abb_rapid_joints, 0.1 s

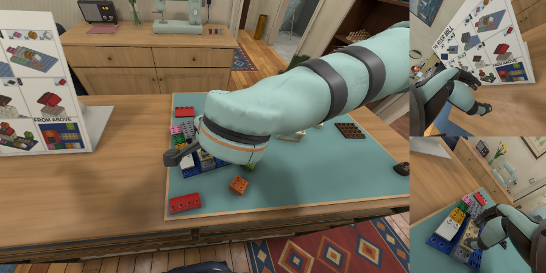R joints 128 57 -87 134 -140 98 -105, 457 -48 57, 3 1 -100, 100 7 3, 36, tips 12 15 104, 18 64 105, 3 63 104. L joints 153 104 -103 136 130 -125 139, 436 321 151, 0 0 -100, -77 -64 0, 44, tips 12 -11 104, 18 -67 105, 3 -67 105. Torso joints 105. Base. Head -9 32. Camera 248 -12 346, 63 -13 -77, -14 -99 5
T_ROB_R: MoveAbsJ [127.9,57.2,-86.5,133.9,-139.6,98.5,-105.5], vmax, fine, tool0;
T_ROB_R: g_MoveTo 35.5;
T_ROB_R: Set_thumb [12.5,15.4,104.5];
T_ROB_R: Set_index [17.5,63.5,105.1];
T_ROB_R: Set_middle [3.2,63.4,104.4];
T_ROB_L: MoveAbsJ [152.6,103.7,-103.4,136.0,130.1,-124.6,139.0], vmax, fine, tool0;
T_ROB_L: g_MoveTo 44.1;
T_ROB_L: Set_thumb [12.1,-10.5,104.5];
T_ROB_L: Set_index [18.1,-67.5,105.4];
T_ROB_L: Set_middle [3.1,-67.1,105.1];
Set_torso [105.5];
Set_base [0.0,0.0,0.0];
Set_head [-8.5,31.6];

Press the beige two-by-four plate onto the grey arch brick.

T_ROB_R: MoveAbsJ [127.1,56.8,-87.4,134.3,-141.0,98.2,-104.6], vmax, fine, tool0;
T_ROB_R: g_MoveTo 37.2;
T_ROB_R: Set_thumb [12.7,14.5,104.2];
T_ROB_R: Set_index [17.5,63.6,105.1];
T_ROB_R: Set_middle [3.2,64.4,106.3];
T_ROB_L: MoveAbsJ [152.7,103.6,-103.3,135.7,130.3,-124.8,139.0], vmax, fine, tool0;
T_ROB_L: g_MoveTo 44.2;
T_ROB_L: Set_thumb [12.1,-10.6,104.5];
T_ROB_L: Set_index [18.1,-67.6,105.4];
T_ROB_L: Set_middle [3.1,-67.2,105.0];
Set_torso [104.6];
